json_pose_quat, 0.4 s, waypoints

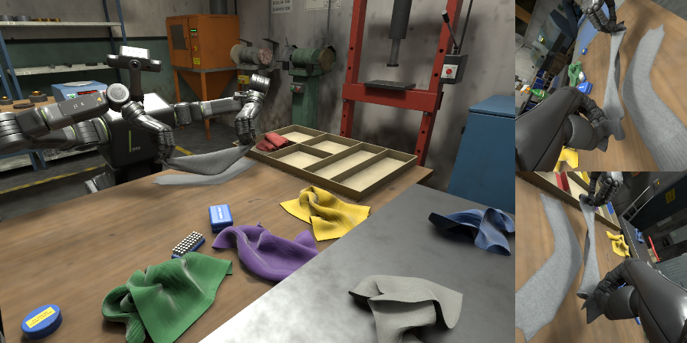R 497 -100 916, 24 -9 -97, 72 68 12, 0, tips 17 51 119, 20 57 126, 4 52 124, -12 49 122, -27 51 109. L 595 176 916, 24 -9 -97, -16 98 -13, 0, tips 15 -46 121, 19 -59 126, 4 -55 124, -12 -51 122, -28 -53 109. Base. Camera 1350 -537 1272, -64 65 -42, 72 70 -2
{"right": {"position": [0.497, -0.100, 0.916], "rotation": [0.130, 0.398, 0.908, 0.007], "gripper": 0.000, "thumb": [0.017, 0.051, 0.119], "index": [0.020, 0.057, 0.126], "middle": [0.004, 0.052, 0.124], "ring": [-0.012, 0.049, 0.122], "little": [-0.027, 0.051, 0.109]}, "left": {"position": [0.595, 0.176, 0.916], "rotation": [0.119, -0.087, 0.988, -0.054], "gripper": 0.000, "thumb": [0.015, -0.046, 0.121], "index": [0.019, -0.059, 0.126], "middle": [0.004, -0.055, 0.124], "ring": [-0.012, -0.051, 0.122], "little": [-0.028, -0.053, 0.109]}, "base": [0.000, 0.000, 0.000]}

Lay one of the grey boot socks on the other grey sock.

{"right": {"position": [0.498, -0.103, 0.915], "rotation": [0.128, 0.398, 0.908, 0.008], "thumb": [0.019, 0.067, 0.110], "index": [0.020, 0.038, 0.118], "middle": [0.005, 0.046, 0.121]}, "left": {"position": [0.596, 0.173, 0.916], "rotation": [0.118, -0.087, 0.988, -0.052], "thumb": [0.019, -0.066, 0.111], "index": [0.019, -0.039, 0.118], "middle": [0.005, -0.049, 0.121]}, "base": [-0.005, 0.017, -0.001]}
